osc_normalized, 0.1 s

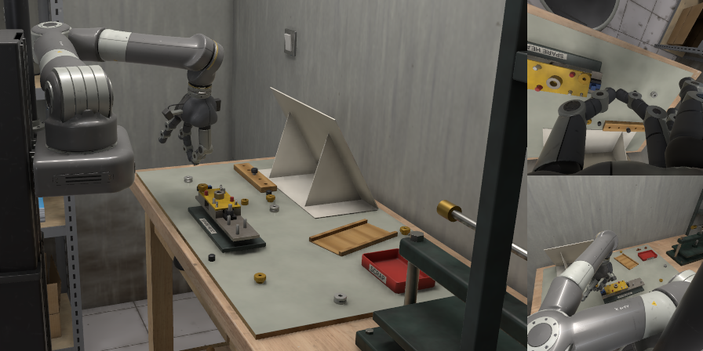R 343 259 162, -5 21 -98, -38 90 21, 0, tips 0 -10 175, 30 110 168, 0 11 177, -30 110 168. Base. Camera 55 -1498 707, 25 91 -32, 97 -25 3

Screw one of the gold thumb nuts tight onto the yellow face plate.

[0.029, -0.124, -0.108, -0.131, -0.034, -0.025, 1.00, 0.000, 0.000, 0.000, 0.000, 0.000, 0.000, 0.000, 0.000, 0.000, 0.000, 0.000, 0.000, 0.000, 0.000, 0.000]
